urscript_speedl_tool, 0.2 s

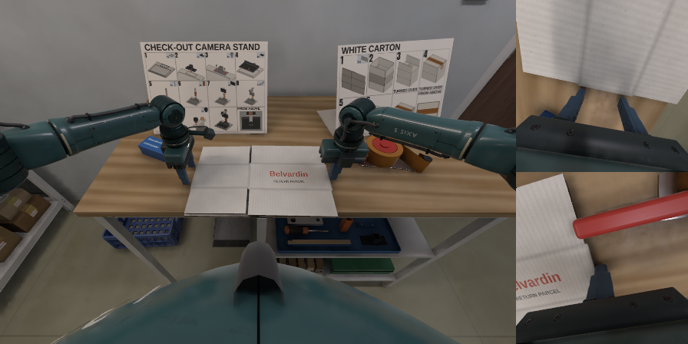R 226 482 422, 0 100 0, 100 0 -2, 0. L -211 484 434, -1 100 -1, -2 -1 -100, 60. Base. Head 0 48. Camera 1353, 0 74 67, 100 0 0

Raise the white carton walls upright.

speedl(in_tool([-0.001, -0.003, 0.011, 0.00, 0.00, 0.00]), a=5) # right
rq_move(253) # right
speedl(in_tool([0.009, 0.001, 0.012, 0.00, 0.00, 0.00]), a=5) # left
rq_move(116) # left
set_base([0.000, 0.000, 0.00])
set_head([0.00, 0.00])
